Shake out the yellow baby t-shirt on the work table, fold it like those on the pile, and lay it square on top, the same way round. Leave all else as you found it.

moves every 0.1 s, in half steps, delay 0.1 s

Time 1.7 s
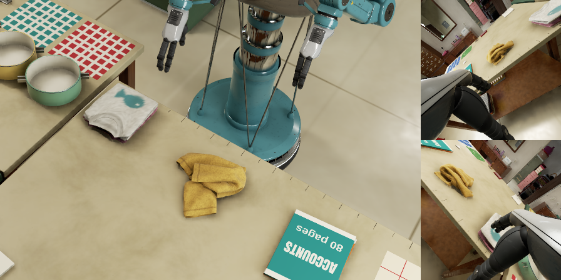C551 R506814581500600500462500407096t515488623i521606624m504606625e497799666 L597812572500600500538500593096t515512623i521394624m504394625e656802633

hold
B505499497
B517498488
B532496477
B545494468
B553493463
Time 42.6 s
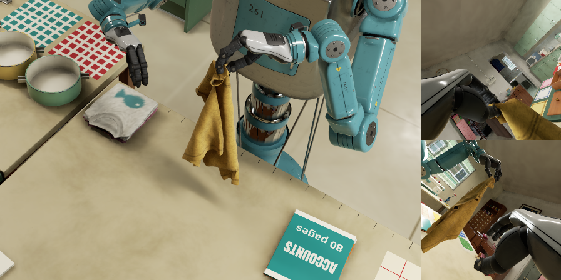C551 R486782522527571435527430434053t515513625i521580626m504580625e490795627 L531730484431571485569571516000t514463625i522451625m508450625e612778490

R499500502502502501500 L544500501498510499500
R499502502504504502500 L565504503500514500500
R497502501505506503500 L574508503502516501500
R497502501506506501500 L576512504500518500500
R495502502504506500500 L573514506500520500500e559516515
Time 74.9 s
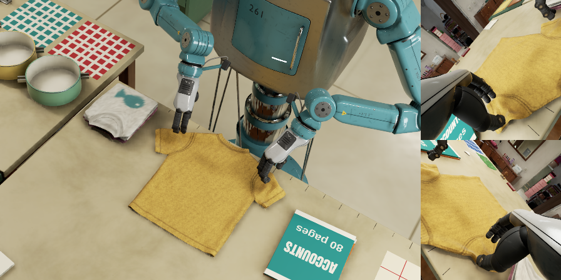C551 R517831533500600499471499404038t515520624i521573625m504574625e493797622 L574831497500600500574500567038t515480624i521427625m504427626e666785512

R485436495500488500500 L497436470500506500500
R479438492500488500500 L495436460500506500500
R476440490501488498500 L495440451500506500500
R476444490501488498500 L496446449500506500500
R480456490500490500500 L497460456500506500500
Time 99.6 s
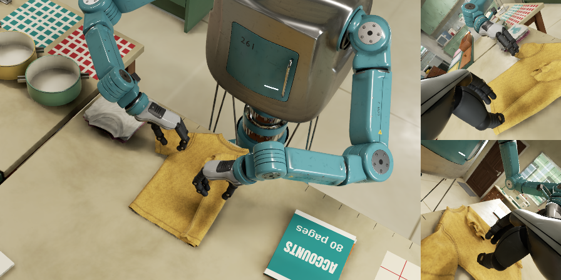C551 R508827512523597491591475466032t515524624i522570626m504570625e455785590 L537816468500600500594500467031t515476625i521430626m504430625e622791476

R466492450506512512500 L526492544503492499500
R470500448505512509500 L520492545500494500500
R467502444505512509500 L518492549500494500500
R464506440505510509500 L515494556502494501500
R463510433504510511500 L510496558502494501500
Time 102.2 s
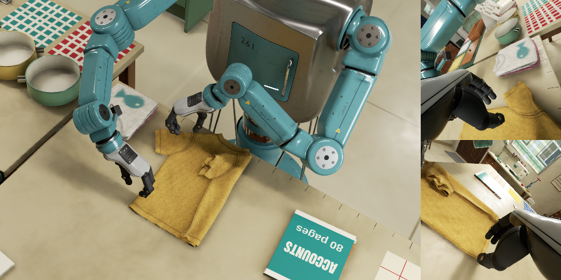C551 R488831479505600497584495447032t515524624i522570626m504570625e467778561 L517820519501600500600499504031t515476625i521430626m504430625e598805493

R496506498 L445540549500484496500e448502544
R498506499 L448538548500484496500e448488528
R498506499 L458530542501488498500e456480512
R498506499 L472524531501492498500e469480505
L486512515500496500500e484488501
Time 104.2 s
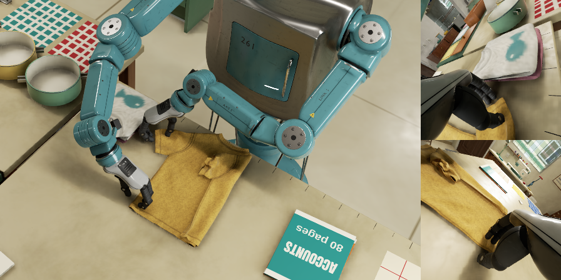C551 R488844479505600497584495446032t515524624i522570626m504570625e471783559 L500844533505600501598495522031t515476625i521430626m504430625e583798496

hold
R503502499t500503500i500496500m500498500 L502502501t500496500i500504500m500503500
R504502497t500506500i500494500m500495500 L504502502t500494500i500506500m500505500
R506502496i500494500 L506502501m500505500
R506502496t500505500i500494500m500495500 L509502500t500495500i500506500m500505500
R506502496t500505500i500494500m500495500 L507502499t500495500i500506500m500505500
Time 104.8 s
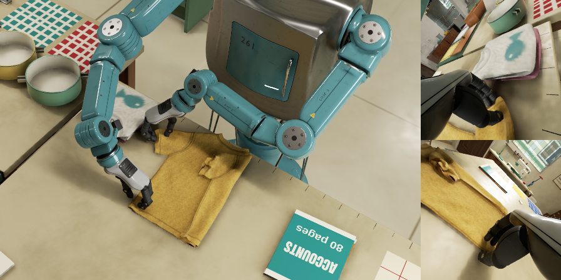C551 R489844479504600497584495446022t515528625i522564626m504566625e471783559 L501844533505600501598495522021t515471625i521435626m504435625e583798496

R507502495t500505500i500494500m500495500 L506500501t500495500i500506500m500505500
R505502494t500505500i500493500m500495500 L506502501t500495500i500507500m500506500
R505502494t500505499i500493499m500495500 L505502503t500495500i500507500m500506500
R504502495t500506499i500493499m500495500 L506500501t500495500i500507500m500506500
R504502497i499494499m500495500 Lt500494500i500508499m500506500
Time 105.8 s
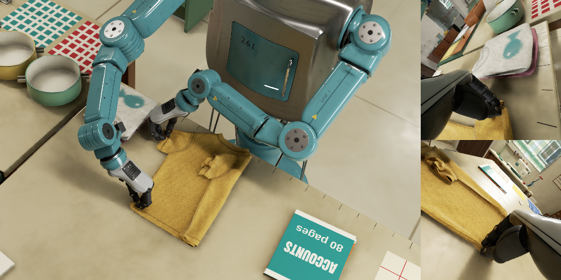C551 R491844477505600497584495447000t515537625i522551626m504550625e473783557 L503844533505600501598495522000t515463626i522448626m504448626e585799496

Rt500506498i499495498m500498499
Rt501511496i499492497m500497498 Lm501504498
Rt501513496i499491497m501496498
R500500500t501516495i499489496 L500500500t501484495i498511496
R501496498t503525490i497484492m501493496 L503488499501508503500t502475490i497518493m500507497
R501490498t504535484i496478489m501489494 L505474498499516506500t504465483i497524488m500510494
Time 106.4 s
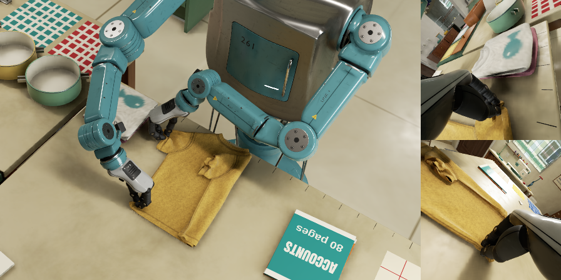C551 R491844477505600497584495447000t515537625i522549625m504548626e473783557 L503844533505600501598495522000t515462625i522448626m504450625e585799496

R504484497t504534483 L509464495498522508500i496524488
R505482498501500503500 L514462494499524506500t504465483i495524488m502509495
R506484496t506533484i496480489 L518462491499524506500
R509484495 L524464487501522507500
R512486493 L532466484501522507500
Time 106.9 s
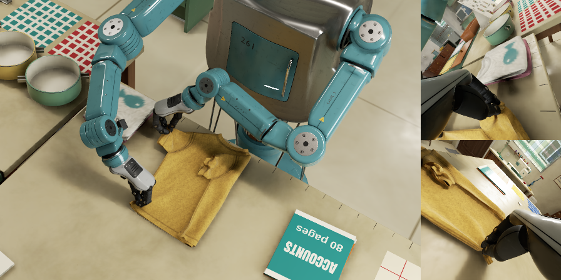C551 R492840477503600498584496446000t513540624i521546624m502548625e472781557 L506836532499600500600501503000t515460625i522449626m505451625e589795489

R512486493m503488494 L537470483501522507500e542476460
R513488491 L538474481501522507500
R516488490502500501500 L540478477502522505500
R518490486m501487493 L541480475502524505500
R520490487 L544482474502524505500
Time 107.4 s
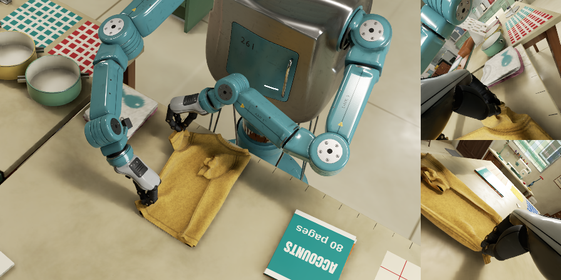C551 R495837475503600498584496446000t514541624i522547625m505549626e473780556 L515828527492600501598508483000t515460625i522448626m506451625e601790479

R518492486 L544488474502522505500
R517494488499500502500 L543492476504522506500
R511498492t506532484 L528496484503514504500
L511498492
R500500500 L500500500
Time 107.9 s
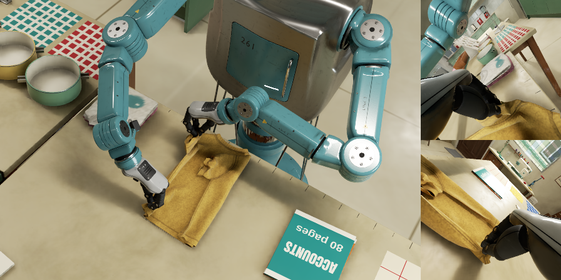C551 R499835471502600498584497446000t513542624i522547624m502548626e475779553 L525825521488599505593513465000t516460625i522449626m506451625e615784473

L499500502500500500500
hold
hold
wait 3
R507500495 L521500488501510503500
R513500491 L541498475502520505500
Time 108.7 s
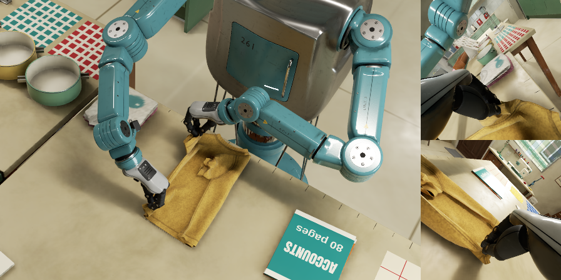C551 R499835471502600498584497446000t513542624i522547624m502548626e475779553 L525825521488599505593513465000t516460625i522449626m506451625e615784473

R520500487502500501500 L550500471504522506500
R520500487 L546504474504522506500
R517502488 L543512476504524506500
R514506489 L539518474504524506500
R514508489 L536522475505522504500
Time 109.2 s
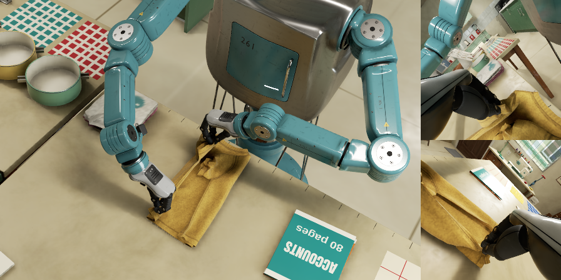C551 R504835469502600499584498446000t513542624i522547624m502548626e479778549 L536825515484598510583519448000t516460625i522449626m506451625e630779471

R514510489501500503500 L534524481505522504500
R513512491 L530526484505524504500
R512514493 L526528484505524504500
R510516494 L520532485505522504500
R507516495 L514534489505522504500
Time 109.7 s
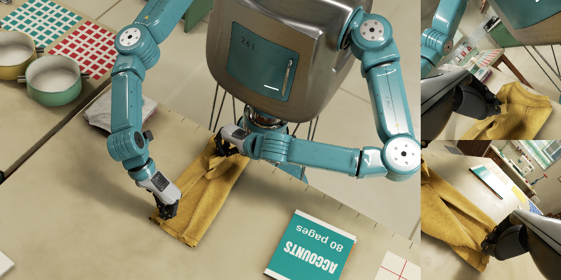C551 R507838466501600500584499446000t513542624i522547624m502548626e484779546 L544831511482597517571525434000t516460625i522449626m506451625e638781472

R505516498 L510534494506524505500e488520506
R503516499 L504530495506522505500
L501520498503514504500
hold
hold
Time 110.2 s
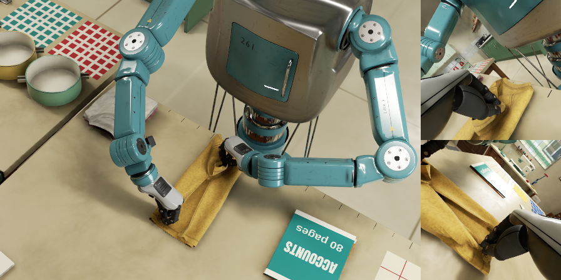C551 R508842466501600500585499447000t513542624i522547624m502548626e486780545 L547839509481595526556532424000t516460625i522449626m506451625e636786474

hold
hold
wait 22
R500496500 L499490502
R498492499e496488498 L496478503
R497488501 L489472504
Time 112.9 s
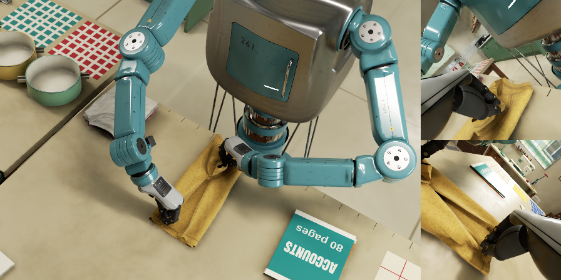C551 R508841466501600500584499446000t513542624i522547624m502548626e486780545 L547839509482595526555532423000t516460625i522449626m506451625e636786474

R497488501 L484472506
R495494502502500501500 L477482511
R493496501 L472492513
R495498502500500500500 L470500512
R496500503 L475504510
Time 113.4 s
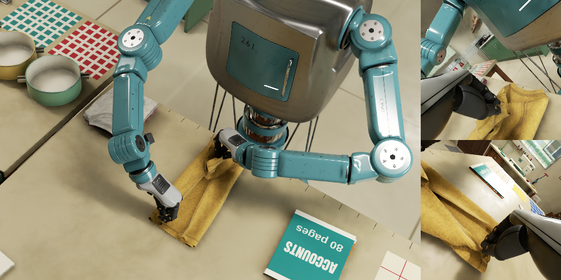C551 R507839466500600500584500446000t513542624i522547624m502548626e485778545 L543833511482595525555531423000t516460625i522449626m506451625e632784473

R498506504 L488514503
R500510500 L499524497
R503510499 L506528496
R503508499 L506524496
L504512495
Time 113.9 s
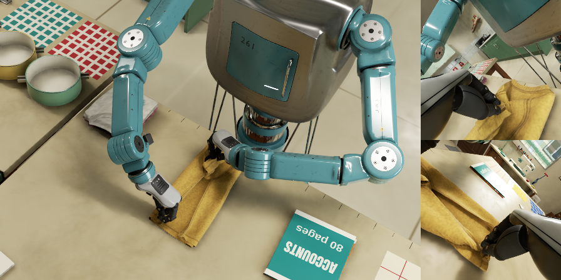C551 R507841466500600500584500446000t513542624i522547624m502548626e485779546 L539838512482595526555532423000t516460625i522449626m506451625e629787474

hold
hold
hold
R501496503 L496488505497496496500
R499492506 L491474509494490495500e495474487
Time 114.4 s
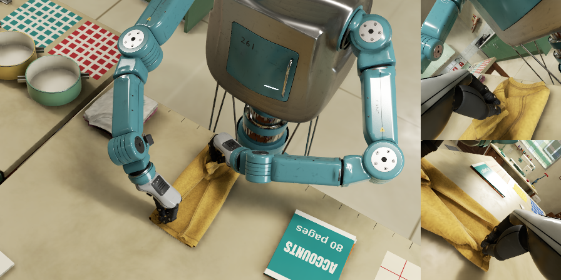C551 R507841466500600500584500446000t513542624i522547624m502548626e485779546 L540839511482595525556531423000t516460625i522449626m506451625e629788474

R496488509 L483460512492484494500e491462482
R493488510 L479454512490482493500e485460481
R494488508 L476458517491482491500e475462483
R492490507 L474466521491480491500
R493490505 L473476523493476492500
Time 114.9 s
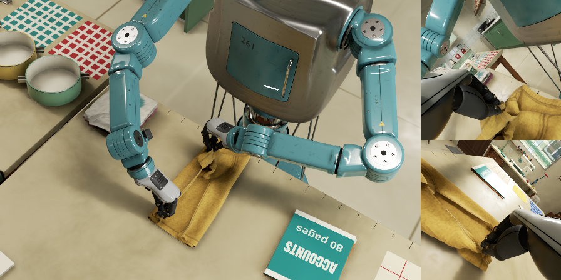C551 R506838468500600500584500446000t513542624i522547624m502548626e481779548 L536830514485598516567522429000t516460625i522449626m506451625e626779470

R493492505 L473484523495474493500
R493494505 L469486523496474494500
R490494506 L467486522497472492500
R490496506 L464490523497472492500
R491496505 L463492522496472494500
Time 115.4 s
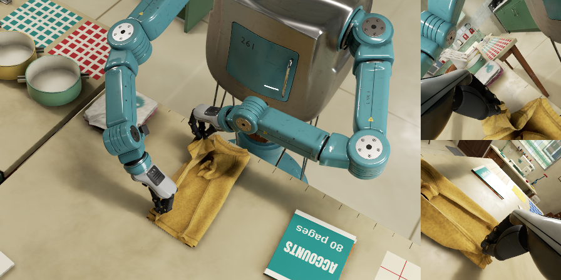C551 R504836470500600500584500446000t513542624i522547624m502548626e478778550 L527825520490599508584512448000t515460625i522449626m506451625e616775469

R494498504 L464494525496472494500
R494498504 L464494525496472494500
R494500504 L470496521495476496500
R494500504 L478498514497484496500
L488500507498492499500
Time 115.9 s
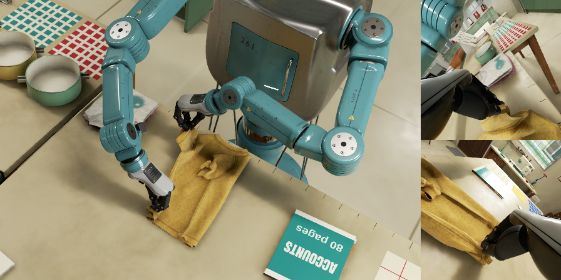C551 R502836471500600500584500446000t513542624i522547624m502548626e477778551 L518824526494600502595506468000t515460625i522449626m506451625e603778473

hold
hold
hold
hold
R503502499 L510506494502506501500e514492494
R504502495 L521510488503514504500
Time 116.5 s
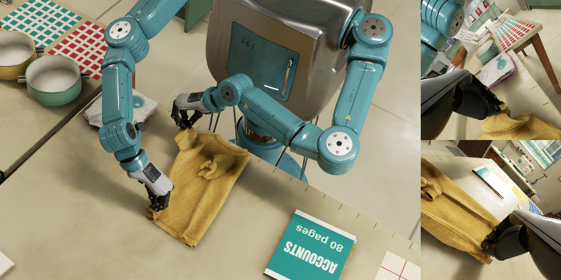C551 R502836471500600500584500446000t513542624i522547624m502548626e477778551 L517824526494600502595506470000t515460625i522449626m506451625e601778473

R510502494 L530512484505522507500
R512504494 L535514483506526510500
R512506494 L536518482506526512500
R509506495 L534520481505526509500
R509506495 L532520480506526510500
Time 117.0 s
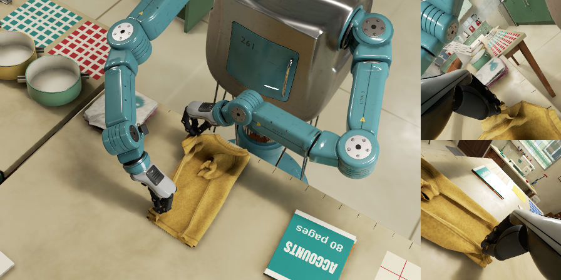C551 R504837470500600500584500446000t513542624i522547624m502548626e479778550 L524826523489599506588513455000t515460625i522449626m506451625e613777470

R510508494 L530520479508524511500
R511508492 L532524480510522512500
R511510492 L530528479510522512500
R509512495 L529530481510522512500
R508512497 L528530483508522511500
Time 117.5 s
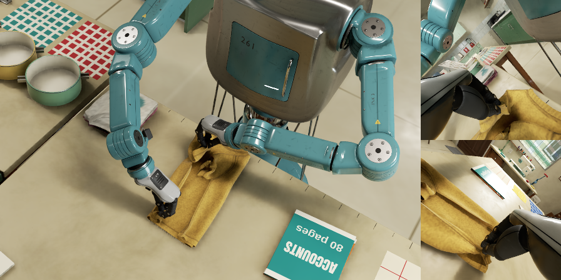C551 R506839468500600500584500446000t513542624i522547624m502548626e482779548 L533833518481597517574526437000t515460625i522449626m506451625e624778470

R506510496 L522526486506518510500
R504506497 L516518490505512507500
R503504499 L509510495
hold
R500500500 L500500500500502500500
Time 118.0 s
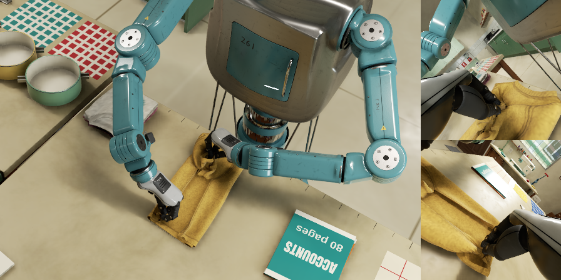C551 R508841468500600500584500446000t513542624i522547624m502548626e484780547 L538838515477594526563535430000t515460625i522449626m506451625e630785473

hold
hold
R502500496 L503500495503500504500
R503500493 L507502490506502505500
R506500492 L512504488508504506500
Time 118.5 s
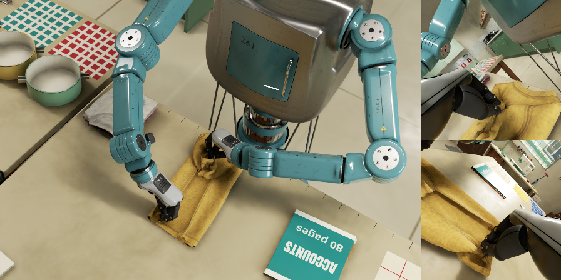C551 R508841467500600500584500446000t513542624i522547624m502548626e484780547 L538838514476593527562536430000t515460625i522449626m506451625e631785473

R503498493 L512502490508504506500
R503498493 L512502490506502505500
R505500494 L510502489506502505500
hold
L502502496
